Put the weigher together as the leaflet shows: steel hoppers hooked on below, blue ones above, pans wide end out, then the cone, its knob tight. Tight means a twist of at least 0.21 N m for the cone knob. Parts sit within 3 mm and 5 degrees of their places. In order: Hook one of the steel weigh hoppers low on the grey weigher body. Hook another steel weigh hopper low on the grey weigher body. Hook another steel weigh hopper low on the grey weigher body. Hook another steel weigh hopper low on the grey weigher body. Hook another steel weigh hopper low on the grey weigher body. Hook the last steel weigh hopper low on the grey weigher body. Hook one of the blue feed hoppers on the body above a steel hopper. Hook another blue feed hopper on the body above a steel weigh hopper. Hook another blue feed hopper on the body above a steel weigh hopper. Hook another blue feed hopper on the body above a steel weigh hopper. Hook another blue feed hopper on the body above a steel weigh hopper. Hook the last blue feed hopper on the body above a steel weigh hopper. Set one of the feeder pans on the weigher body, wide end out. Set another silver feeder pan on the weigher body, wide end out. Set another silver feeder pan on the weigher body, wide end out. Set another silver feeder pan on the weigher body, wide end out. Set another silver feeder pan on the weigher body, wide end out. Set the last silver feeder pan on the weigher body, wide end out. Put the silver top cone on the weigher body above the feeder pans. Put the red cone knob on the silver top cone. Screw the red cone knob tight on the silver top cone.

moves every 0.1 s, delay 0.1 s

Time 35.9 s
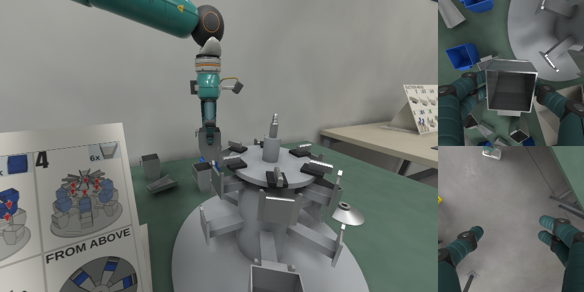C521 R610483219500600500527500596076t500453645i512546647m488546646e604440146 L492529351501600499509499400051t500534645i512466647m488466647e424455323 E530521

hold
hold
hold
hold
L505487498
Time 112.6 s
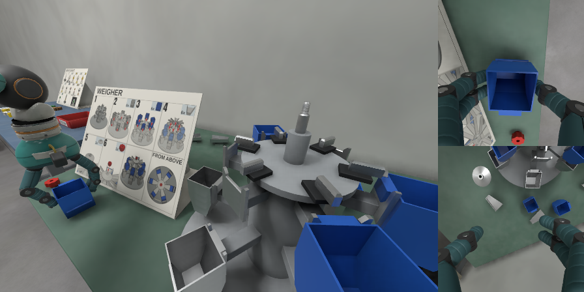C526 R580481306500600500447500585076t500453645i512546647m488546646e631438254 L411565325500600500439500421052t500535646i512466647m488466646e396475259 E482526

Lt500486497i500510498m500509498
Lt500481495i500514497m500513497
hold
L500498500t500481496i500515497m500514498
L501486499500501500500t500482496
L503473498500503500500
L509466494500508500500
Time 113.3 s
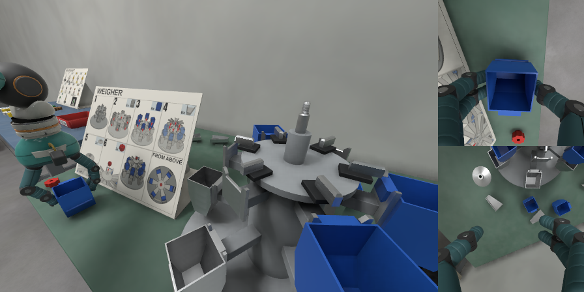C526 R580481306500600500447500585076t500453645i512546647m488546646e631438254 L412561325500600500438500422051t500534645i512466647m488466646e395471258 E482526

L518465488500515500500
L527468481500521500500
L535472475499526500500e494474493
L542476470499531500500
L548478467499536500500
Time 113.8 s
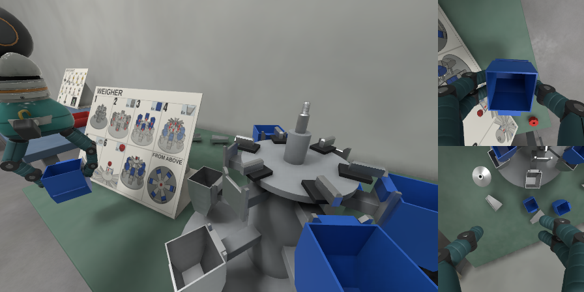C526 R580481306500600500447500585076t500453645i512546647m488546646e630438254 L425544315500600501414500450051t500534645i512466647m488466647e391457254 E482526

L550479466500539500500
L550479467500540500500
L549476468499540500500
L548475470499540500500
L547475474499538499500e518484510
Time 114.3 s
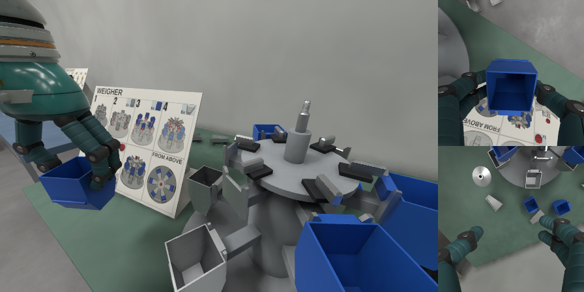C526 R580481306500600500447500585076t500453645i512546647m488546646e630438254 L452531296500600502402499522051t500534645i512466647m488466647e395449255 E482526

L545477478499534500500
L543479482499530500500
L542482485499526500500
L539486489500522499500
L538489492500519499500
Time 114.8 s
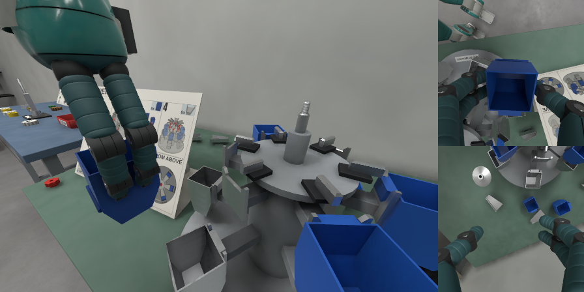C526 R580481306500600500447500585076t500453645i512546647m488546646e630438254 L476520285500600501432499573051t500534645i512466647m488466647e408443263 E482526

L534494494500516500500
L531499495500513500500
L523507496500509499500
L515513497500505499500
L507510499500502500500
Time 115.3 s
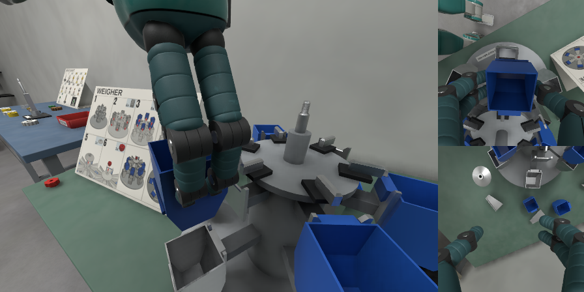C526 R580481306500600500447500585076t500453645i512546647m488546646e630438254 L491520282501600501452500588051t500534645i512466647m488466647e420445269 E482526

hold
hold
hold
L503503501500499499500
L507507501
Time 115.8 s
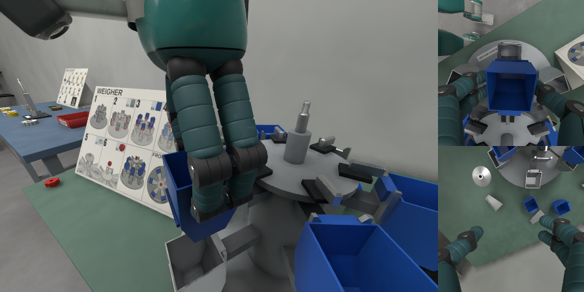C526 R580481306500600500447500585076t500453645i512546647m488546646e631438254 L493522282501600501452500588051t500534645i512466647m488466647e421445269 E482526

L505509501
L502508501
L501508500
L500509500
L500509500
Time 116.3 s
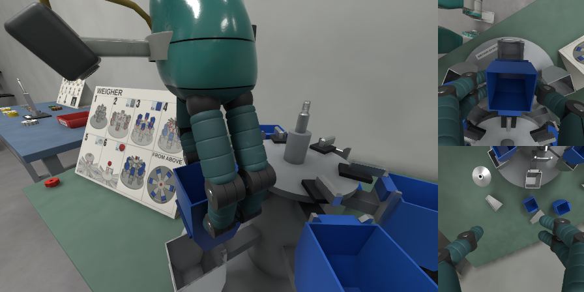C526 R580481306500600500447500585076t500453645i512546647m488546646e631438254 L495527283501600501452500588051t500534645i512466647m488466647e423448271 E482526

L500508500
L500507500
L500506500
hold
hold
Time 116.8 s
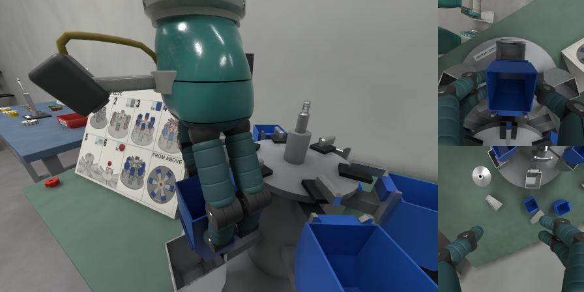C526 R580481306500600500447500585076t500453645i512546647m488546646e631438254 L495530283501600501452500588051t500534645i512466647m488466647e423450271 E482526

hold
Lt500491498i500508499m500508499
L500499500t500501500i500501500m500501500
Lt500501500i500498500m500498500
Lt500502500i500497500m500497500
L500500500t500503500i500496500m500496500
Lt500508500i500493500m500493500
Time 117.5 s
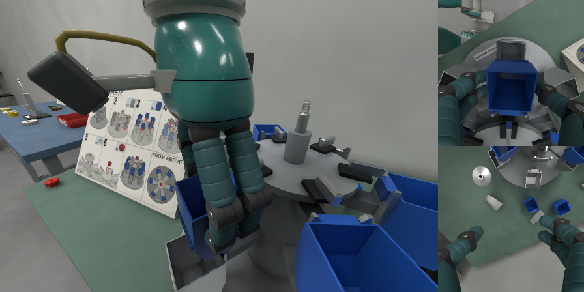C526 R580481306500600500447500585076t500453645i512546647m488546646e631438254 L495530283501600501452500588056t500537645i512464647m488464647e423450271 E482526

Lt500510500i500491500m500491500
R500502501 L500498500
R497510509500497500500 L500487500
R494519518500492500500 L499474500m500498500e497483495
R493526524500486500500 L494468499499500500500e492479491
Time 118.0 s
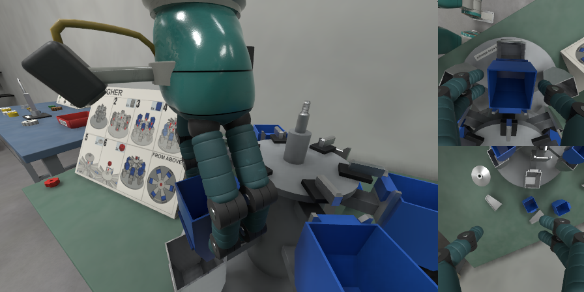C526 R579484309500600500444500583076t500453645i512546647m488546646e630440258 L495526283502600501452500588074t500546645i512455647m488455647e422446270 E482526

R492530527500480500500 L487466497499499500500
R490533530500474500500 L474469494500497500500
R489537533500468500500 L461475491500496500500
R488538536501464500500 L451479488499495500500
R488539536501461501500 L446482486499494500500
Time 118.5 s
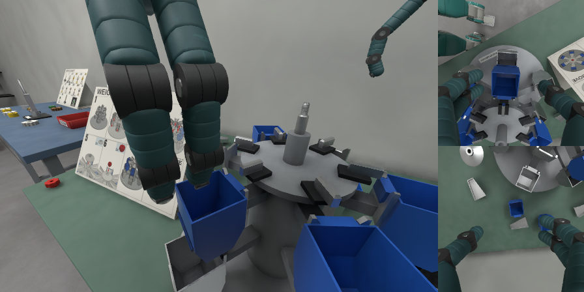C526 R574503326500600499412501547076t500453645i512546647m488546646e625452275 L481510279502600501448500586075t500547645i512455647m488455647e405438259 E482526

R489538535501460501500 L444485485499493500500
R490538535501459500500 L443484484499493501500
R490538534501459500500 L443484483499492501500
R490538534501460500500e479524524 L443484482500492501500e464495444
R491537534501462500500e478522522 L444484480500492501500e469496441
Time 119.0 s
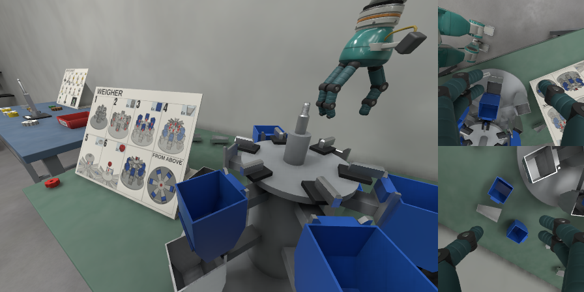C526 R569524345500600499404499473076t500453645i512546647m488546646e615467289 L450501271502600501437501578075t500547645i512455647m488455647e381436232 E482526

R492535533501464500500e477522521 L445483479499491501500e475500440
R492534530501468500500e476522518 L444483479499491501500
R492533527501472500500e476520516 L444483479499492501500
R493529525501477500500 L447483478499492501500
R494529521500481500500 L449486479499493501500
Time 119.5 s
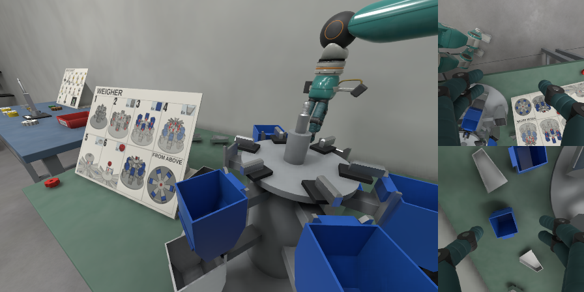C526 R564543362500600499436499423076t500453645i512546647m488546646e602478300 L419491259501600500426500567075t500547645i512455647m488455647e371437198 E482526

R495525516501487501500 L452486481499494501500
R497524511501492500500 L455487482499495501500
R499515506501496500500 L459487483500495501500
L462488484500496501500
L465490485
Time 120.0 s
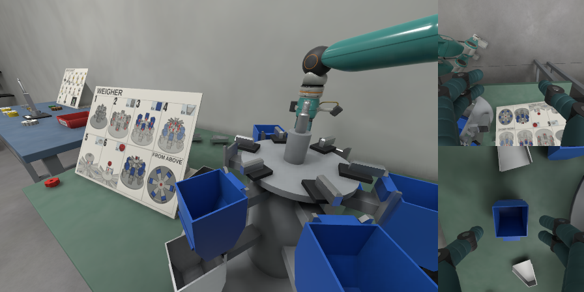C526 R562554368500600499451499413076t500453645i512546647m488546646e595484302 L395484249501600500419500559075t500547645i512455647m488455647e372441178 E482526

L469492488
L481495493
hold
L500500501500499500500
L501500501
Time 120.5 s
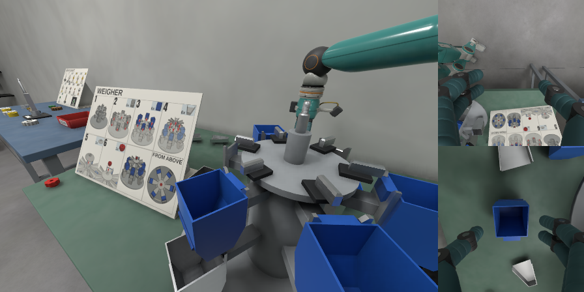C526 R562554368500600500451500413076t500453645i512546647m488546646e595484302 L384481245501600500419500558075t500547645i512455647m488455647e373442174 E482526

R500502500t500505500i500496500m500496500
R500512500t500506500i500495500m500495500
R499522499500501499500i500495500m500495500
R500525499t500505500i500495500m500495500
R500522500t500505500i500495500m500495500
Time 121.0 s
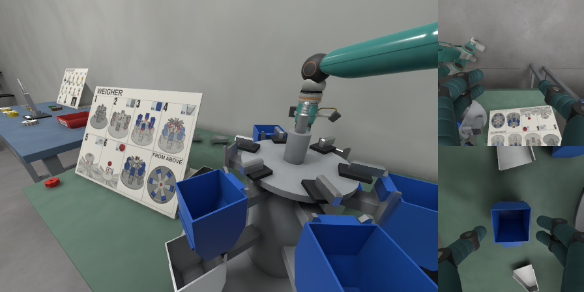C526 R562560368500600500451500413066t500458645i512541647m488541646e594487302 L384481245501600500418501557075t500547645i512455647m488455647e372442174 E482526

R500514500t500505500i500495500m500495500
Rt500505500i500495500m500495500
Rt500505500i500495500m500495500
Rt500505500i500495500m500495500
Rt500501500i500499500m500499500
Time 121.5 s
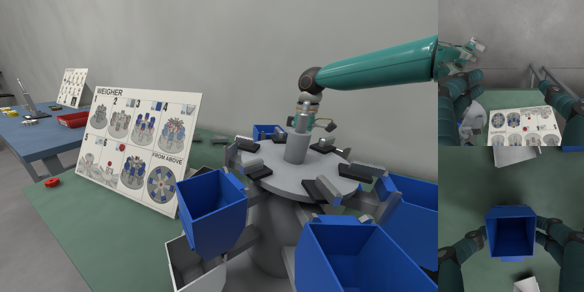C526 R562565368501600500450500413053t500465646i512535647m488535647e593489302 L384481245501600500418501557075t500547645i512455647m488455647e372442174 E482526

Rt500507499i500495499m500495499
Rt500514497i500490498m500490498
Rt500519495i500486497m500486497
hold
Ri500485497m500485497
R500498500t500518496
R500487499
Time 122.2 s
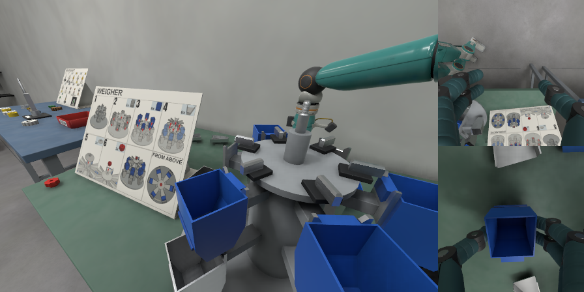C526 R562565368501600500450500413050t500466645i512534646m488534646e593489302 L384481245501600500418501557075t500547645i512455647m488455647e372442174 E482526

R500474498
R499465494500498500500
R499464487500494500500
R499463477500486500500e524476490
R499464468499477500500e527474487
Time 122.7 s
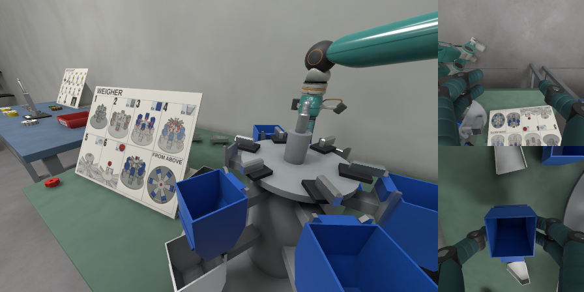C526 R562547362501600501460501408050t500467645i512534646m488534646e602480299 L384481245501600500418501557075t500547645i512455647m488455647e373442174 E482526

R498466460499469500500
R497469454498464500500
R498468455499463500500
R498470458499466500500
R496473461498471500500
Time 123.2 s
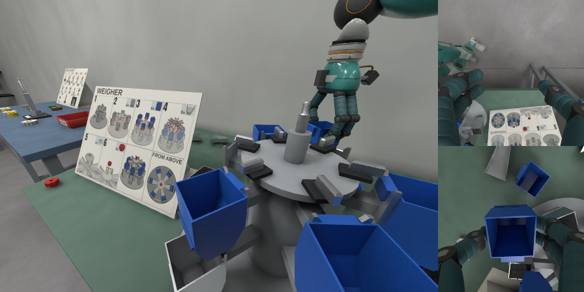C526 R561529339501600501522501402050t500467645i512534646m488534646e616467289 L384481245501600500418501557075t500547645i512455647m488455647e372442174 E482526

R492476464498476500500
R489480467499484501500
R487484469499491501500
R487489471
R487494474
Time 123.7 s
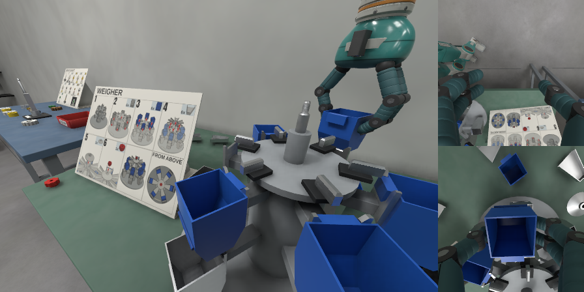C526 R555519321501600500547500412050t500467645i512534646m488534646e620461285 L384481245501600500418501557075t500547645i512455647m488455647e372442174 E482526

R491503481
R494511487
R497509493
R499503498
hold
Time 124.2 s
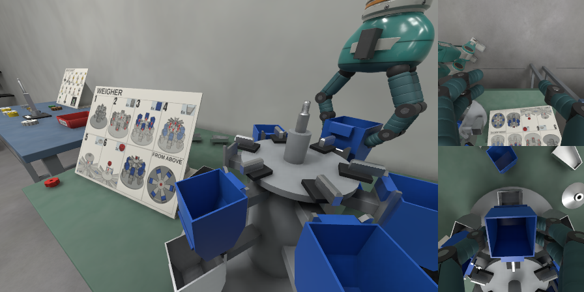C526 R552522314501600500547499412050t500467645i512534646m488534646e620462285 L384481245501600500418501557075t500547645i512455647m488455647e372442174 E482526

hold
R497504499500499500500
R495507498501499500500
R496508498
R499508499
R500508499
R500509500
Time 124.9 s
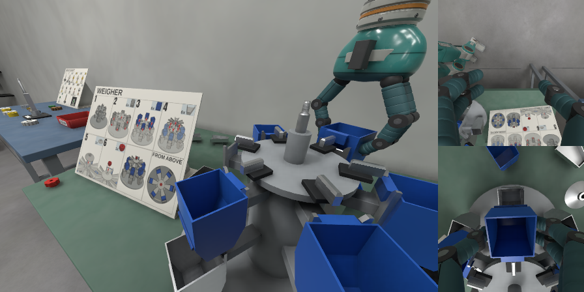C526 R550526314501600501547500412050t500467645i512534646m488534646e619464286 L384481245501600500418501557075t500547645i512455647m488455647e373442174 E482526

R499509500
R499509500
R500507500
R500505500
R500503500
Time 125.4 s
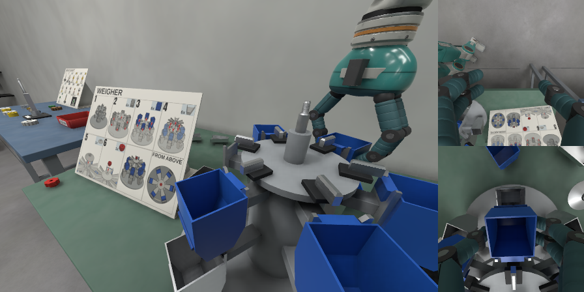C526 R550530314501600501547500412050t500467645i512534646m488534646e619466286 L384481245501600500418501557075t500547645i512455647m488455647e372442174 E482526

R500501500
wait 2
R500500500t500509498i500492499m500493499
Rt500499500i500499500m500499500
Rt500499500i500502500m500501500
Rt500498500i500503500m500503500
Rt500497500i500504500m500504500
Rt500491500i500507500m500508500
Rt500489500i500509500m500509500
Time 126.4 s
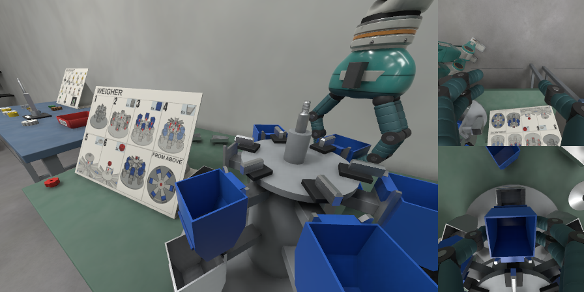C526 R550531314501600501547500412058t500463645i512538647m488538646e619466286 L384481245501600500418501557075t500547645i512455647m488455647e372442174 E482526

R500497500
R500486500t500496500e500490499
R501474501500501500500
R505467503500507500500
R511467507500515500500
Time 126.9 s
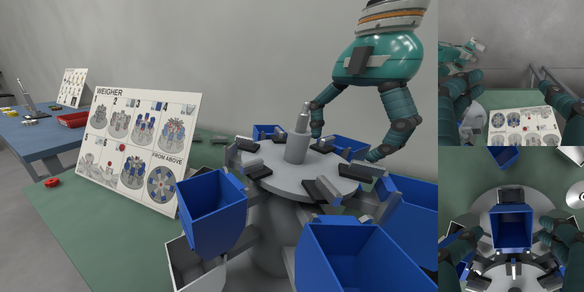C526 R551523314501600501546500411075t500453645i512546647m488545646e619461285 L384481245501600500418501557075t500547645i512455647m488455647e373442174 E482526

R520475512500526500500
R527485517499535500500
R528496518499539500500
R526503518500539500500
R524508517500539499500
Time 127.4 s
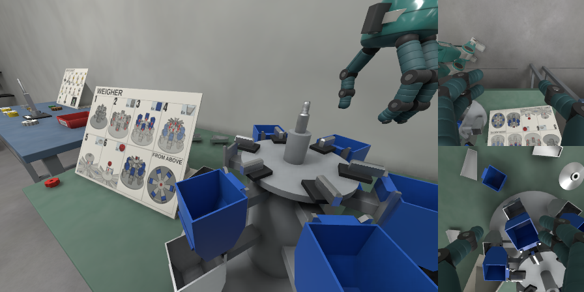C526 R563514322500600500489500401075t500453645i512546646m488545646e624455278 L384481245501600500418501557075t500547645i512455647m488455647e372442174 E482526

R522512515500540499500
R519516513501540500500
R517518512501539500500
R515521510500539500500
R511524508500539500500e500504501
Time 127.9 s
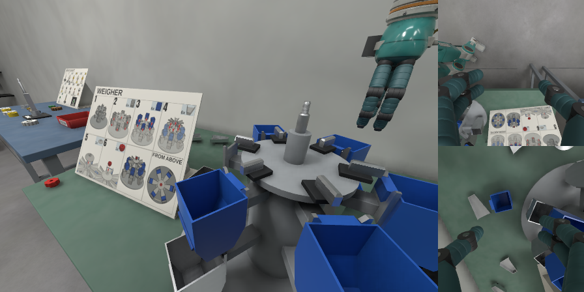C526 R574522329500600500424500435075t500453645i512546646m488545646e625457276 L384481245501600500418501557075t500547645i512455647m488455647e372442174 E482526

R508527505500540499500e500503501
R505528504501540499500e499506503
R504530503501540500500e500512503
R502533501500539500500e499512504
R501533501500537500500e498513505
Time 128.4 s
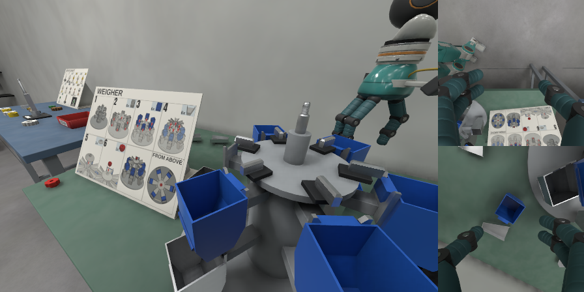C526 R577538332500600499400500506075t500453645i512546646m488545646e625461278 L384481245501600500418501557075t500547645i512455647m488455647e372442174 E482526

R502531501501533500500
R502533499500525500500 L500502500499500500500
R501525501501516500500
R500516500500508500500
hold
